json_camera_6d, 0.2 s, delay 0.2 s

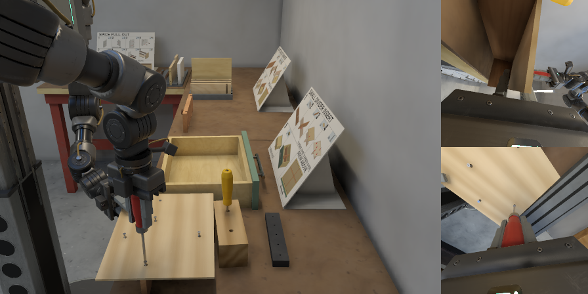R -165 148 761, 0 91 42, 84 23 -49, 27. L -245 177 995, 67 31 -68, 0 -91 -42, 22. Base. Camera 1469, 0 -91 -42
{"right": {"position": [-0.165, 0.148, 0.761], "rotation": [0.537, -0.351, 0.767, 0.843, 0.228, -0.487], "gripper": 0.027}, "left": {"position": [-0.245, 0.177, 0.995], "rotation": [0.746, -0.283, 0.603, -0.002, -0.907, -0.422], "gripper": 0.022}, "base": [0.000, 0.000, 0.000]}

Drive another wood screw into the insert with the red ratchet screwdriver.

{"right": {"position": [-0.164, 0.152, 0.764], "rotation": [1.000, 0.006, -0.023, -0.023, 0.420, -0.907], "gripper": 0.000}, "left": {"position": [-0.244, 0.178, 0.995], "rotation": [0.746, -0.282, 0.604, -0.001, -0.907, -0.422], "gripper": 0.022}, "base": [0.000, 0.000, 0.000]}
